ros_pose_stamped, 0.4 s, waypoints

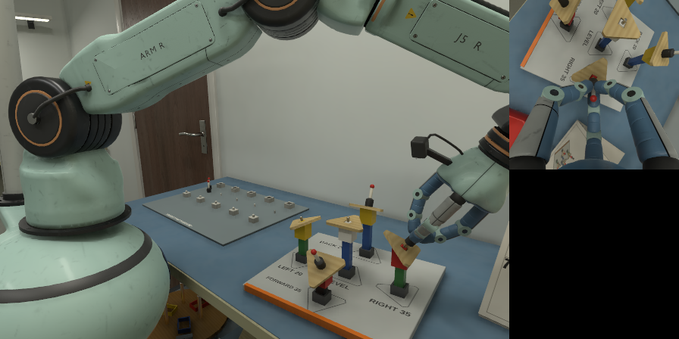R 346 -416 128, -7 55 -83, 99 12 0, 2, tips 0 -10 147, 7 4 146, -8 4 146. Base. Camera -153 -591 348, 66 72 -23, 73 -68 -4
pose: {position: {x: 0.3461, y: -0.4156, z: 0.1278}, orientation: {x: -0.633, y: -0.717, z: -0.192, w: 0.220}}
gripper: {position: 0.0023}
thumb: {thumb_x: 0.0000, thumb_y: -0.0103, thumb_z: 0.1466}
index: {index_x: 0.0073, index_y: 0.0044, index_z: 0.1458}
middle: {middle_x: -0.0077, middle_y: 0.0039, middle_z: 0.1464}
base: {forward: 0.0000, left: 0.0000, turn_left: 0.000}

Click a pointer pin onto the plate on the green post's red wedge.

pose: {position: {x: 0.3455, y: -0.4130, z: 0.1237}, orientation: {x: -0.634, y: -0.717, z: -0.191, w: 0.220}}
gripper: {position: 0.0000}
thumb: {thumb_x: 0.0000, thumb_y: -0.0073, thumb_z: 0.1452}
index: {index_x: -0.0005, index_y: 0.0012, index_z: 0.1415}
middle: {middle_x: 0.0000, middle_y: 0.0003, middle_z: 0.1424}
